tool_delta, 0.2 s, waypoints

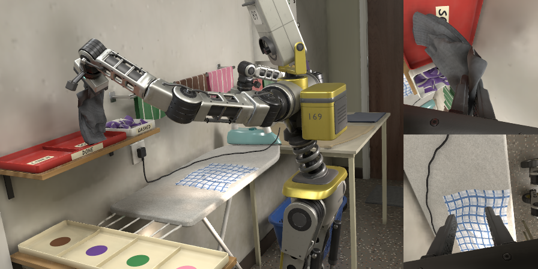R 132 411 1952, -17 98 11, 83 20 -52, 45. L -374 177 1434, -32 61 73, -57 -74 37, 8. Base. Camera 1513, -2 24 97, 99 10 0

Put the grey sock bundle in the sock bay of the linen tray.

R500500500 L512502519501500499499 B500500500
